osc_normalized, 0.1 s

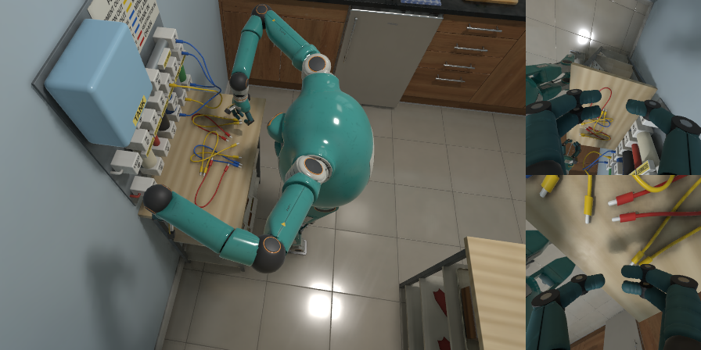R 324 -164 923, -2 0 -100, 79 -61 -2, 20, tips 0 -19 130, 12 18 130, -12 18 131. L 413 408 1131, 5 -17 -98, 97 25 0, 30, tips 0 25 129, 12 -23 130, -12 -23 131. Base. Camera 95 749 2109, 7 -48 -88, -99 -15 0

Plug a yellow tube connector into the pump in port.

[-0.006, -0.029, -0.023, -0.001, -0.006, -0.100, 0.70, 0.000, 0.000, 0.000, 0.000, 0.000, 0.000, 0.000, 0.000, 0.000, 0.000, 0.000, 0.000, 0.000, 0.000, 0.000, 0.51, 0.000, 0.000, 0.000, 0.000, 0.000, 0.000, 0.000, 0.000, 0.000, 0.000, 0.000, 0.000]
